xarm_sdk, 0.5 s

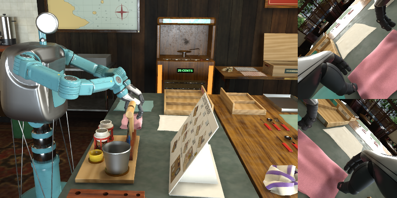R 587 -123 66, -3 0 -100, 100 9 -3, 36, tips 15 21 124, 21 73 125, 4 72 125. L 578 69 67, -2 0 -100, -100 2 2, 36, tips 15 -21 124, 21 -72 126, 4 -72 126. Base. Camera 747 -1573 601, -5 96 -28, 100 5 1
right.set_servo_cartesian([586.8, -122.5, 66.5, -178.0, 0.1, 95.0])
right.set_gripper_position(320)
right.move_thumb(15.0, 21.3, 124.3)
right.move_index(20.9, 72.7, 125.4)
right.move_middle(4.2, 72.2, 124.9)
left.set_servo_cartesian([578.0, 68.7, 66.7, 178.7, 0.2, -91.3])
left.set_gripper_position(322)
left.move_thumb(15.0, -20.7, 124.2)
left.move_index(21.5, -72.1, 125.9)
left.move_middle(4.1, -72.1, 125.6)
base.move(0.0, 0.0, 0.0)

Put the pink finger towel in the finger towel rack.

right.set_servo_cartesian([620.8, -121.7, 69.6, -180.7, 0.3, 96.0])
right.set_gripper_position(319)
right.move_thumb(15.1, 21.4, 124.3)
right.move_index(20.9, 72.7, 125.3)
right.move_middle(4.1, 72.0, 125.2)
left.set_servo_cartesian([611.6, 69.5, 69.2, 181.5, 0.1, -90.4])
left.set_gripper_position(316)
left.move_thumb(14.9, -20.9, 124.2)
left.move_index(21.5, -72.0, 125.9)
left.move_middle(4.1, -72.0, 125.6)
